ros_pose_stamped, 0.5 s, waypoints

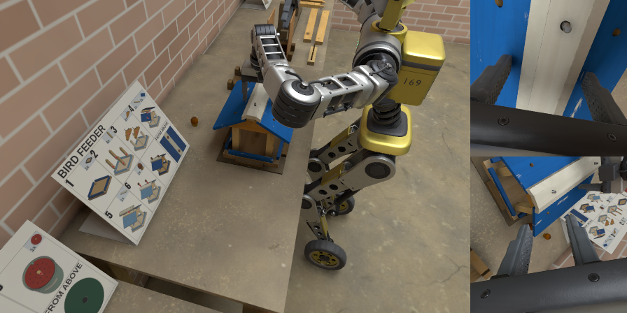R 368 -55 364, 0 70 -71, 0 71 70, 40. L 364 221 219, 1 0 -100, 100 10 1, 82. Base. Camera 135 1004 794, 26 -64 -72, -93 -37 0
right_pose: {position: {x: 0.3676, y: -0.0555, z: 0.3637}, orientation: {x: -0.001, y: 0.924, z: 0.381, w: 0.002}}
right_gripper: {position: 0.0397}
left_pose: {position: {x: 0.3636, y: 0.2213, z: 0.2187}, orientation: {x: 0.671, y: 0.741, z: 0.002, w: 0.004}}
left_gripper: {position: 0.0823}
base: {forward: 0.0000, left: 0.0000, turn_left: 0.000}

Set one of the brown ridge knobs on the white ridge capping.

right_pose: {position: {x: 0.3676, y: -0.0554, z: 0.3640}, orientation: {x: -0.001, y: 0.924, z: 0.381, w: 0.002}}
left_pose: {position: {x: 0.3636, y: 0.2214, z: 0.2540}, orientation: {x: 0.671, y: 0.742, z: 0.002, w: 0.004}}
base: {forward: -0.0002, left: -0.0001, turn_left: 0.000}
